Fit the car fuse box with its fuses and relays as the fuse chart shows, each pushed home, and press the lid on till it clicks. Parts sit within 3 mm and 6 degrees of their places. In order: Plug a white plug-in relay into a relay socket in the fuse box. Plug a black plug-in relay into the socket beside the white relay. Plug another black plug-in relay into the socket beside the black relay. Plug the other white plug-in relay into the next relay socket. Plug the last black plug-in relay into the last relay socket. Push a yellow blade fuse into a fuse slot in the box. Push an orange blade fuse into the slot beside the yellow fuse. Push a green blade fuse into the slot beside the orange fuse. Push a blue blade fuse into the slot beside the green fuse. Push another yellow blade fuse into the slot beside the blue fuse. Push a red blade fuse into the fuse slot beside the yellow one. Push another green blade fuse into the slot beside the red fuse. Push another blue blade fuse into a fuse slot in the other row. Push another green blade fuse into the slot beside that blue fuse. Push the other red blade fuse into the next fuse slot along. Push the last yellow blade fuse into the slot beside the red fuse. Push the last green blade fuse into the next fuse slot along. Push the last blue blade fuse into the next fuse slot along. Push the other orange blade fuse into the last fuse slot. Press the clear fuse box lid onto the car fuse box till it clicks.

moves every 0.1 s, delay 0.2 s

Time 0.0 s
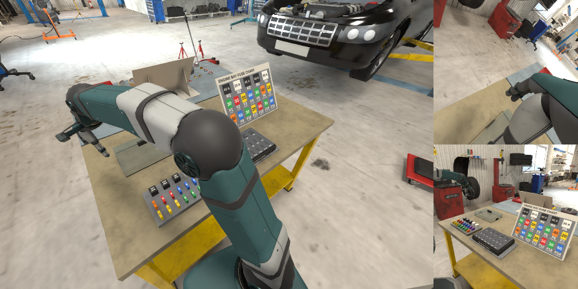C544 R398602358499600499417500556096t515488623i521606624m504606625e499541298 E479544

hold
R512497493
R529491482501499499500
R542487474
R546490472
R546495472
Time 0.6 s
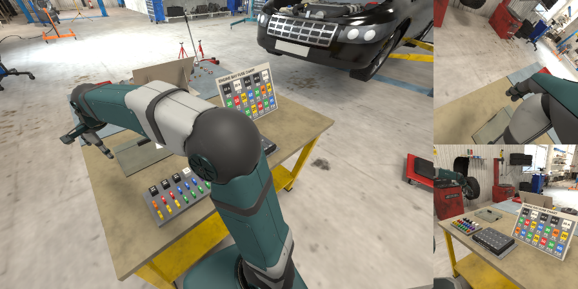C544 R409599352500600500416500555096t515488623i521606624m504606625e509536291 E479544

R546498472
R546501472
R545504473
R544508473499501499500
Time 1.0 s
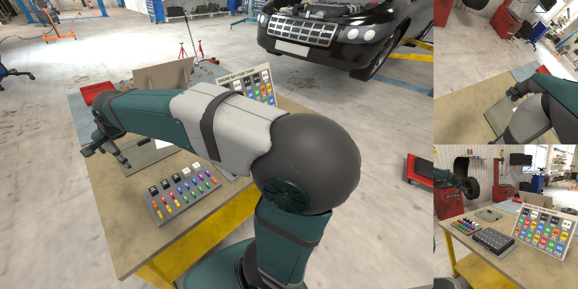C544 R430598339500600501416499555096t515488623i521606624m504606625e527532279 E479544

R544511473
R533509480
R516504491
hold
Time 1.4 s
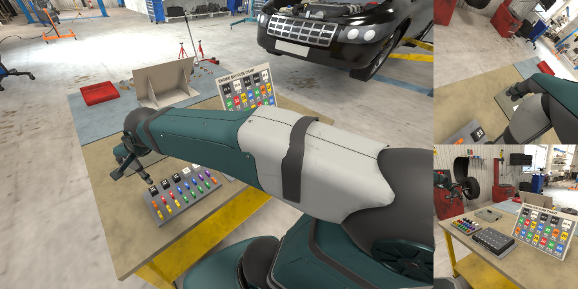C544 R446602329499600500417499556096t515488623i521606624m504606625e543533268 E479544

hold
hold
B500500498
B499500492
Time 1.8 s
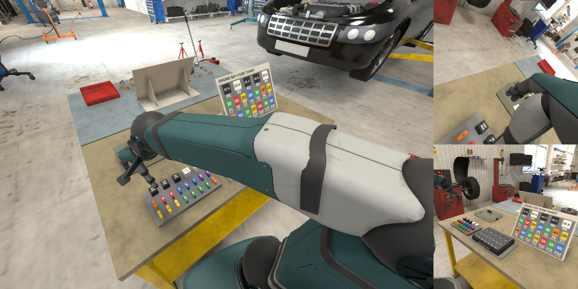C544 R446602329500600500417500556096t515488623i521606624m504606625e544533268 E479544

B498500484
B497500475
R500500501 B496500467
B495500459
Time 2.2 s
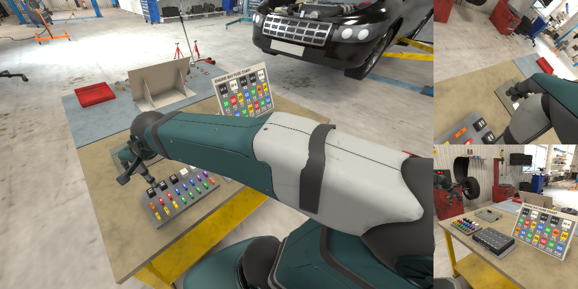C544 R446602329500600500417500556096t515488623i521606624m504606625e544533268 E479544

B494500452
B494500446
B493500439
B492501434
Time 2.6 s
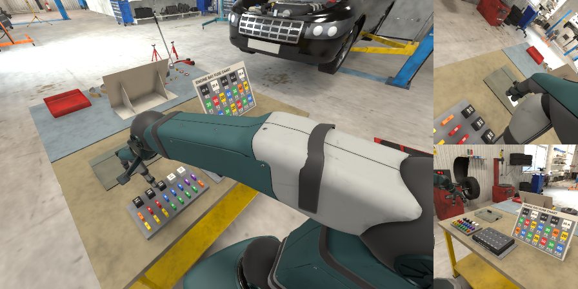C544 R446602329500600500417500556096t515488623i521606624m504606625e544533268 E479544

R501500500 B491501429
B491501425
B491501421
R500500501 B491501418
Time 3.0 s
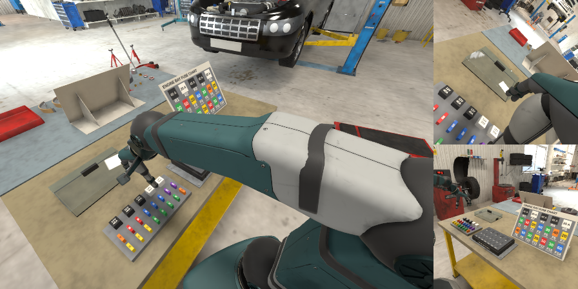C544 R446602329500600500417500556096t515488623i521606624m504606625e544533269 E479544

B490501416
B490501415
B490501416
B490501416
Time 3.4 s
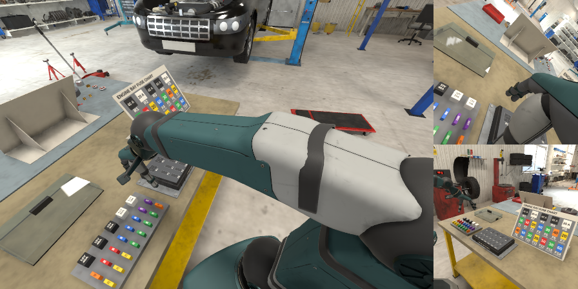C544 R446602330500600500417500556096t515488623i521606624m504606625e544533269 E479544

B490501417
B490501418
B491501422
B491501426
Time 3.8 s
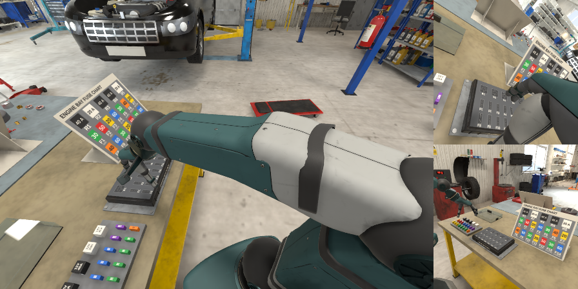C544 R446602330500600500417500556096t515488623i521606624m504606625e544533269 E479544

B492501430
B492501435
B493501441
B494501447
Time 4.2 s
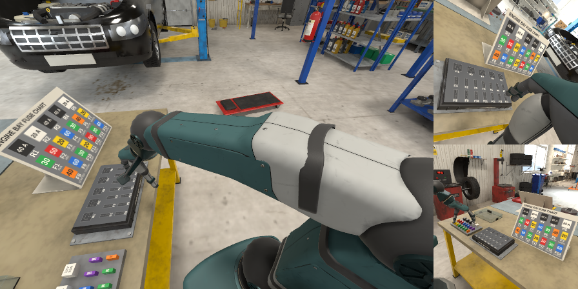C544 R446602330500600500417500556096t515488623i521606624m504606625e544533268 E479544

B495501453
R500500500 B495500461
B496500469
B498500476
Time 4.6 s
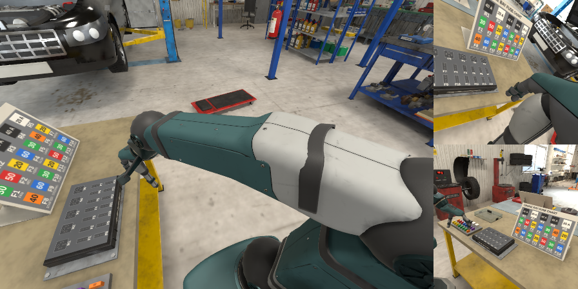C544 R446602329500600500417500556096t515488623i521606624m504606625e544533268 E479544

B499500484
R500500500 B500500492
B507500498
B521500500
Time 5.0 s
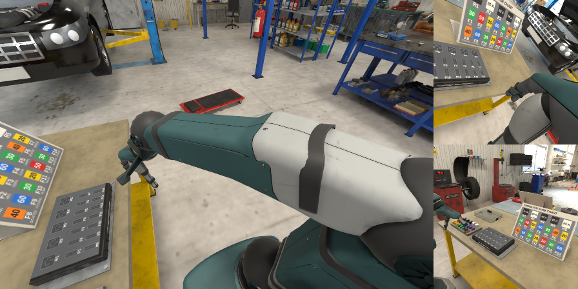C544 R446602329500600500417500556096t515488623i521606624m504606625e544533268 E479544

B537500500
B548500498
B550500498
B545500498
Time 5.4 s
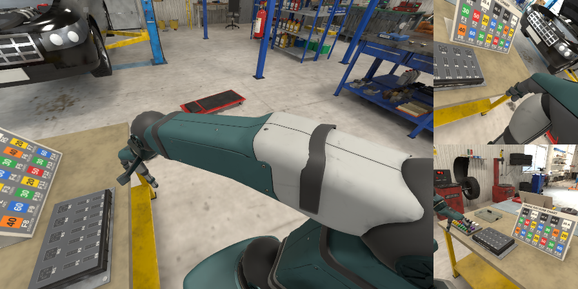C544 R446602329500600500417500556096t515488623i521606624m504606625e545533265 E479544

B532500499
B516500499
hold
hold
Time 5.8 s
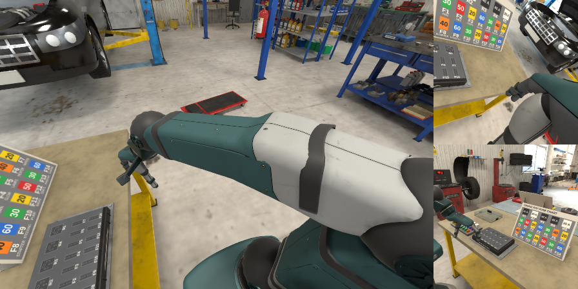C544 R446602329501600500417501556096t515488623i521606624m504606625e544533267 E479544

hold
hold
B500500500 E504501
E520503
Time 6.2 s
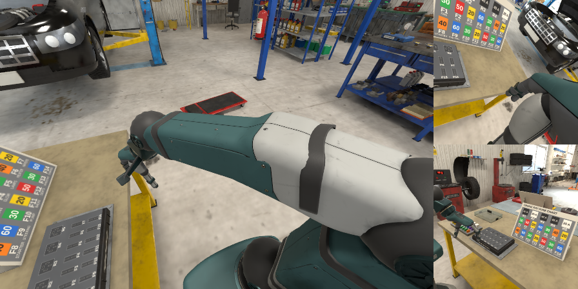C544 R446602329500600500417500556096t515488623i521606624m504606625e544533268 E479544

E544507
E573512
E602517
E627521
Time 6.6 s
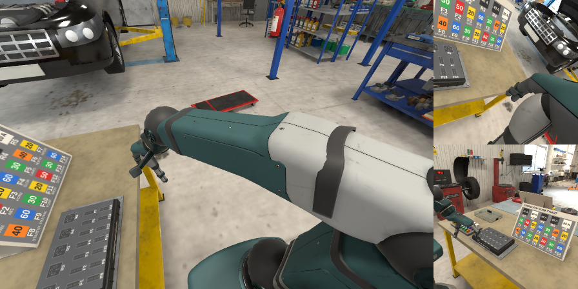C545 R466601339500600500430500571096t515488623i521606624m504606625e550533259 E490546

E648525
E663527
E671529
E672529
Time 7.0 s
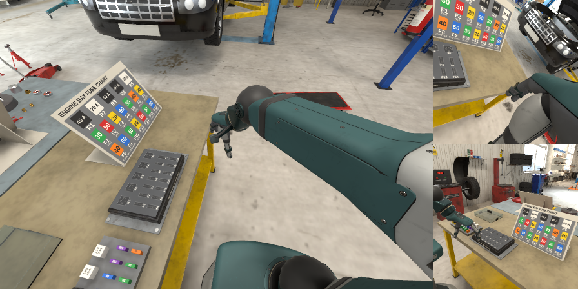C551 R535600341500600500485500599096t515488623i521606624m504606625e556531227 E526552

E667528
E655525
E637522
E613519
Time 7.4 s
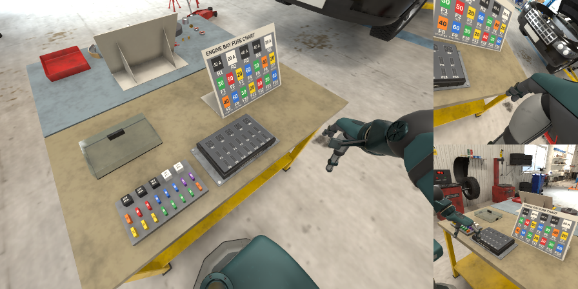C558 R596598296500600500552500585096t515488623i521606624m504606625e538529196 E566558

E584514
E553509
hold
hold
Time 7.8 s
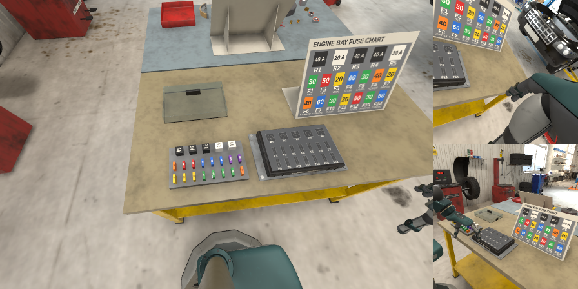C561 R610597262500600500578500563096t515488623i521606624m504606625e523528187 E586562

hold
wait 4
Rm500497500
Ri498500500m500480498
Ri496500500m500453483
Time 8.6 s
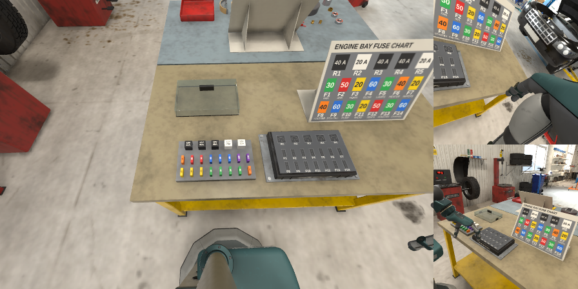C562 R611597258500600500580500560096t515488623i521606624m504604625e521528186 E588562

Ri495500500m502444459
Rm502461454
Ri498500500m502485467
hold
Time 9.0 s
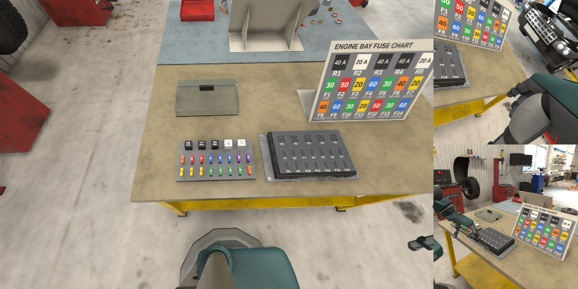C562 R611597258500600500580500560072t515488623i516605624m506546588e521528186 E588562

hold
R493504519500494500500t500502501i499498501
R485508539500489500500t500512501i499489501
R480511548500487500500i500488501
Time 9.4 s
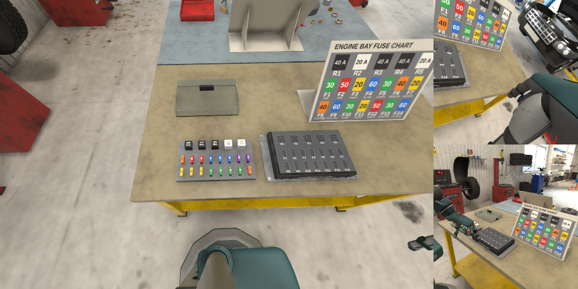C562 R610598263500600499577500564070t515489623i515604624m506544575e522528187 E588562

R476511548501487500500t500512501i500488500
R472511547501487500500t500507499i500489500
R470511546501487500500t500506499i500487500
R468511545501487500500t500509499i500487500
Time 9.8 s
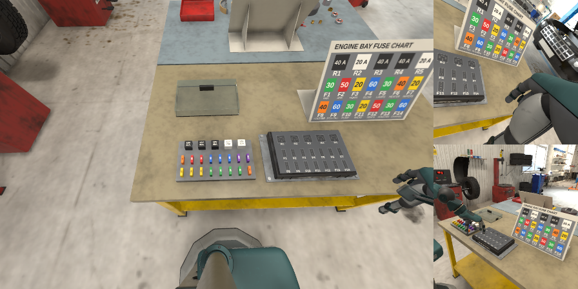C562 R602602280500600499565500576049t515502625i515589625m506544575e530527191 E588562

R465511543501487500500t500511500i500488500
R462511541501488500500t500511500i500495500
R461511539501488501500t500511500i500495500
R459512536500488501500t500509500
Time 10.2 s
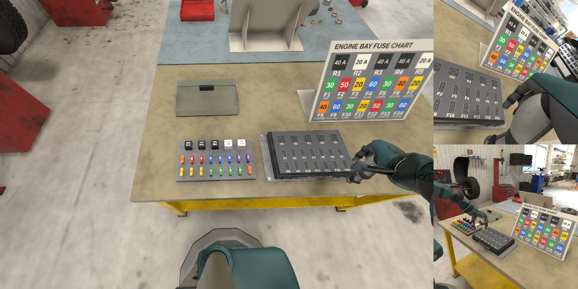C562 R587608299500600500548500588029t515515625i515575625m506544575e535527198 E588562

R457513534500488500500t500505499i501490498m500500499
R455513532501488500500t500502500i500498500
R453513530501488500500t501508499i501492499
R452512528501489501500t502518496i502484496m500500497
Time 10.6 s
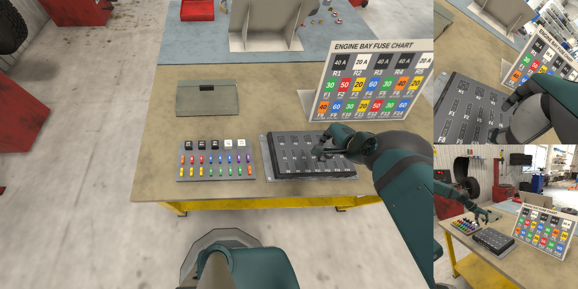C562 R570613313501600499532501595019t515522624i516569625m506544574e537528206 E588562

R451513525501489501500t499500500i500503500m500500501
R450514522501489500500t499494501
R450514520500489500500m500500502
R449513518500489500500i499504501
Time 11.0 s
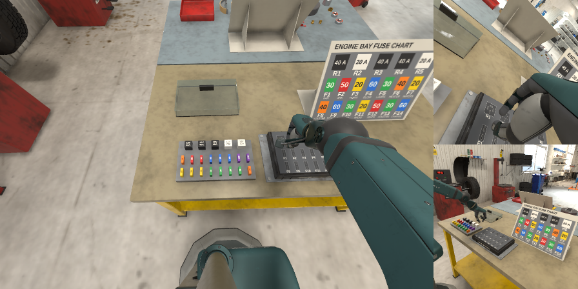C562 R551619323501600500516500599016t515525624i516569625m506544574e537529214 E588562

R448513516501489501500
R447514513501489501500
R450514511501490501500
R467509507500494501500
